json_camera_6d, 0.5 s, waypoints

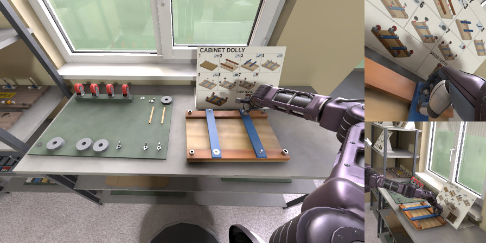R 301 -48 713, 0 66 75, 26 -73 64, 10, tips 14 23 91, 15 53 92, 5 37 54, -8 36 48, -18 34 44. Base. Head -15 49. Camera 555, 0 -66 -75
{"arm": {"position": [0.301, -0.048, 0.713], "rotation": [-0.966, -0.191, 0.173, 0.257, -0.728, 0.635], "gripper": 0.010, "thumb": [0.014, 0.023, 0.091], "index": [0.015, 0.053, 0.092], "middle": [0.005, 0.037, 0.054], "ring": [-0.008, 0.036, 0.048], "little": [-0.018, 0.034, 0.044]}, "base": [0.000, 0.000, 0.000], "head": [-0.261, 0.854]}

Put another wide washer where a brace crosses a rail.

{"arm": {"position": [0.301, -0.047, 0.714], "rotation": [-0.966, -0.191, 0.173, 0.258, -0.728, 0.635], "gripper": 0.014, "thumb": [0.014, 0.019, 0.091], "index": [0.015, 0.057, 0.092], "middle": [0.005, 0.037, 0.055], "ring": [-0.008, 0.036, 0.048], "little": [-0.018, 0.034, 0.044]}, "base": [0.000, 0.000, 0.000], "head": [-0.259, 0.854]}
